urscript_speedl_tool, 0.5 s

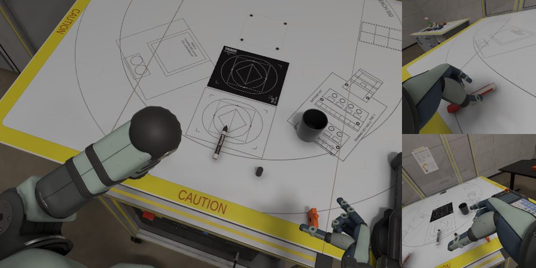R 233 627 167, -53 45 72, 83 12 54, 61, tips 13 -11 103, 13 89 104, 5 37 63, -8 34 55. L -181 893 475, 41 85 34, 66 -2 -75, 22, tips 13 -15 104, 12 -63 105, 5 -37 62, -9 -34 55. Camera 944, 0 88 48, 100 0 0

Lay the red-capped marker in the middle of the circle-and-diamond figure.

speedl(in_tool([-0.001, 0.002, -0.001, 0.00, 0.00, 0.00]), a=5) # right
rq_move(63) # right
set_thumb([0.000, 0.000, 0.000]) # right
set_index([0.000, 0.000, 0.000]) # right
set_middle([0.000, 0.000, 0.000]) # right
set_ring([0.000, 0.000, 0.000]) # right
speedl(in_tool([-0.021, -0.005, 0.048, 0.02, 0.00, -0.01]), a=5) # left
rq_move(185) # left
set_thumb([0.000, 0.000, 0.000]) # left
set_index([0.000, 0.000, 0.000]) # left
set_middle([0.000, 0.000, 0.000]) # left
set_ring([0.000, 0.000, 0.000]) # left
